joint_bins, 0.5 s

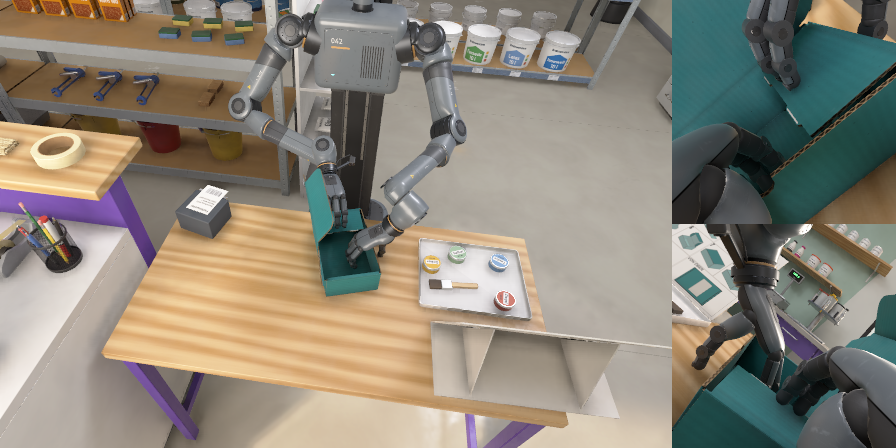R joints 26 37 -65 107 -24 -52 77, 552 3 868, 44 14 -89, 85 27 46, 65, tips 17 6 123, 27 87 124, 6 89 124, -16 85 121. L joints 42 27 -34 71 69 -68 -47, 640 101 820, 0 3 -100, -29 96 3, 66, tips 17 -5 123, 27 -88 125, 6 -88 125, -16 -88 121. Torso joints 672. Base. Camera 1391 75 1752, -68 -6 -73, -13 99 3

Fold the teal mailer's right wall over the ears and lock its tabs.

139 128 127 132 164 116 109 113 128 131 128 128 125 128 128 124 128 128 124 128 128 128 128 128 128 128 128 174 128 128 128 128 128 128 128 128 128 128 128 128 128 128 128 128
